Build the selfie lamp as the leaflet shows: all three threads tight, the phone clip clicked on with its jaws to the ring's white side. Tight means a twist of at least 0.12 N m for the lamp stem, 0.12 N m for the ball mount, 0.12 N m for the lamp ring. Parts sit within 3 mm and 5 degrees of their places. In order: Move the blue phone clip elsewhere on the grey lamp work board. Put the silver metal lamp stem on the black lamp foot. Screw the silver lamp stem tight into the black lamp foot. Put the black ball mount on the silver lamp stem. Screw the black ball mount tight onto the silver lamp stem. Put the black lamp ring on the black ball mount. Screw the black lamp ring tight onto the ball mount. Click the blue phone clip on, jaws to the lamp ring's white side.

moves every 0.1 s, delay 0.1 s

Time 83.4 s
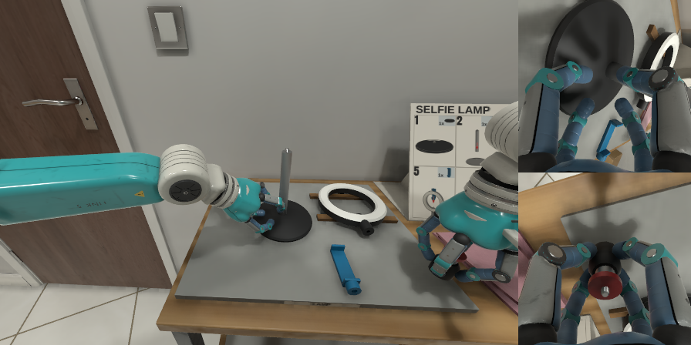C529 R573564298500600500453500588024t500481623i519500623m500518623r482500622e630487259 L504566332563567540503447585035t500524623i524500623m500476623r476500623e406520280 E503529

R460463525500455500500
R461465525500451500500
R461466524500449500500e468483532
R462468523500448500500e467482529
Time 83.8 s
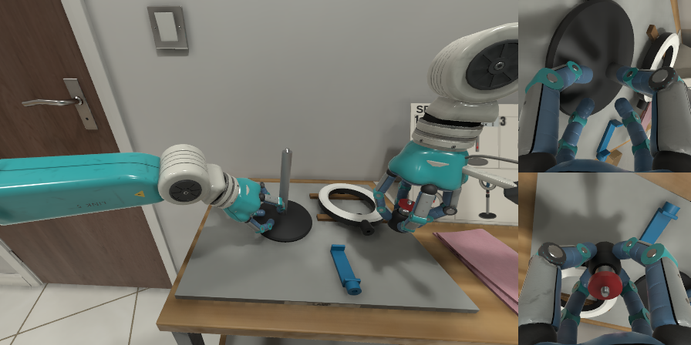C529 R557549308500600500410500544024t500481623i519500623m500518623r482500622e619482273 L504566332563567540503447585035t500524623i524500623m500476623r476500623e406520280 E503529

R463469523501448500500
R464469523501448500500
R464469524500448500500
R463469524500448500500
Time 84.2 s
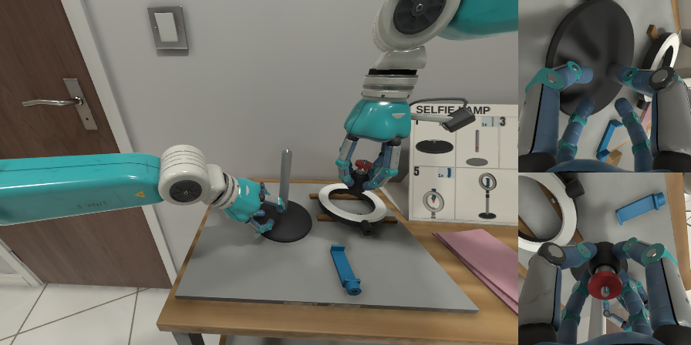C529 R539535320500600500408500460024t500481623i519500623m500518623r482500622e605475285 L504566332563567540503447585035t500524623i524500623m500476623r476500623e406520280 E503529

R462468524501448500500
R462467524501451500500
R464468524501458500500
R468471522501467500500
